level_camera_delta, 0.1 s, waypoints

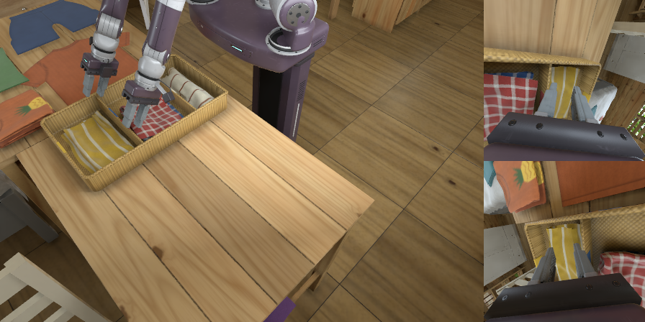R -484 703 825, -44 85 -30, 60 52 61, 36. L -328 700 683, -43 81 -41, -58 -59 -56, 30. Base. Camera 831, 0 79 61, 100 1 0

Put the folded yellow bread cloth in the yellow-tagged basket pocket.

R510479506501500500500 L506482507500500500499 B500501500
